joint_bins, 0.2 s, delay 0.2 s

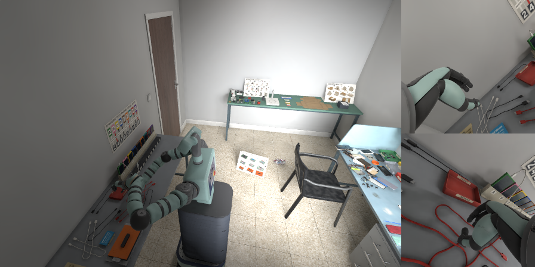R joints 77 9 -86 58 67 -90 136, 570 18 821, 3 5 -100, 86 -50 0, 7, tips 14 25 90, 15 54 91, 5 36 62. L joints 101 89 -84 132 71 -73 102, 496 240 1146, 34 -1 -94, -94 0 -34, 28, tips 13 -19 105, 18 -60 105, 4 -60 105. Torso joints 276. Base. Camera -208 960 2147, 18 -81 -55, -98 -21 -1

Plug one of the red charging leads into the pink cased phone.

125 109 128 91 123 144 114 23 128 128 128 128 128 128 128 128 128 128 128 128 128 128 127 128 89 128 128 128 128 128 128 128 128 128 128 128 128 128
